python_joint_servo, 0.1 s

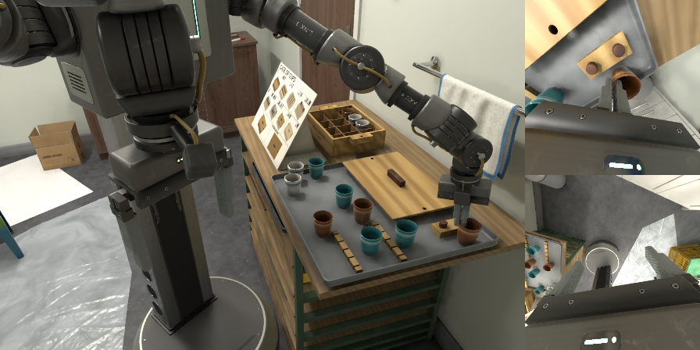R joints 113 34 -107 97 -83 18 151, 544 -276 430, 0 0 -100, 0 -100 0, 110. L joints 67 14 -146 13 -33 40 51, 662 424 69, 10 3 -99, 97 23 10, 5. Torso joints 885. Base. Camera 863 -449 718, -62 58 -53, 71 70 -7
right.servo_j([1.966, 0.594, -1.875, 1.692, -1.456, 0.313, 2.637])
right.gripper.move(0.110)
left.servo_j([1.162, 0.241, -2.549, 0.226, -0.571, 0.704, 0.898])
left.gripper.move(0.005)
torso.move(0.885)
base.move(0.000, 0.000, 0.000)

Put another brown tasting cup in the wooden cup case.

right.servo_j([1.964, 0.595, -1.875, 1.694, -1.455, 0.312, 2.638])
left.servo_j([1.202, 0.267, -2.487, 0.296, -0.627, 0.647, 0.841])
left.gripper.move(0.000)
torso.move(0.886)
